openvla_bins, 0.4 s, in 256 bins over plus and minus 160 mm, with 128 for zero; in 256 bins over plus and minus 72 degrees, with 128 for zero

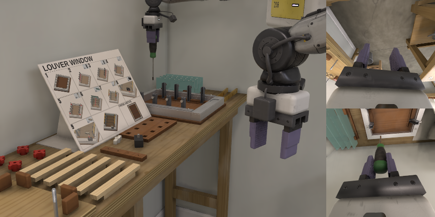R -45 -303 1633, -1 96 29, -36 26 -89, 29. L 199 66 672, 0 96 27, 66 21 -73, 52. Base. Camera 453, 0 -96 -28

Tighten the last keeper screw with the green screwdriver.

118 134 109 128 100 120 53 128 128 128 128 128 128 140 128 128 128
